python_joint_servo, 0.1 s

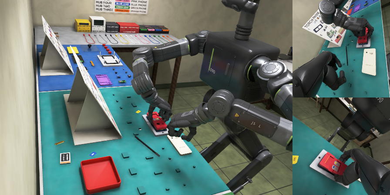R joints 75 13 -83 85 108 -102 -105, 347 -10 36, 0 0 -100, -100 1 0, 45, tips 15 17 124, 24 77 125, 7 77 125, -10 43 56, -22 41 51. L joints 53 72 -52 129 80 -60 3, 379 217 108, 0 0 -100, -65 76 0, 4, tips 17 -33 107, 18 -61 108, 6 -43 74, -10 -40 66, -21 -39 59. Torso joints 278. Base. Camera 815 792 634, -39 -79 -47, -92 38 12
right.servo_j([1.303, 0.224, -1.455, 1.482, 1.878, -1.777, -1.829])
right.gripper.move(0.045)
right.move_thumb(0.015, 0.017, 0.124)
right.move_index(0.024, 0.077, 0.125)
right.move_middle(0.007, 0.077, 0.125)
right.move_ring(-0.010, 0.043, 0.056)
right.move_little(-0.022, 0.041, 0.051)
left.servo_j([0.932, 1.259, -0.904, 2.245, 1.390, -1.045, 0.046])
left.gripper.move(0.004)
left.move_thumb(0.017, -0.033, 0.107)
left.move_index(0.018, -0.061, 0.108)
left.move_middle(0.006, -0.043, 0.074)
left.move_ring(-0.010, -0.040, 0.066)
left.move_little(-0.021, -0.039, 0.059)
torso.move(0.278)
base.move(0.000, 0.000, 0.000)

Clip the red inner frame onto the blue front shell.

right.servo_j([1.298, 0.225, -1.457, 1.484, 1.873, -1.773, -1.830])
right.gripper.move(0.031)
right.move_thumb(0.018, 0.046, 0.117)
right.move_index(0.022, 0.063, 0.122)
right.move_middle(0.005, 0.061, 0.121)
right.move_ring(-0.010, 0.043, 0.055)
right.move_little(-0.021, 0.041, 0.051)
left.move_thumb(0.017, -0.033, 0.106)
left.move_index(0.017, -0.061, 0.108)
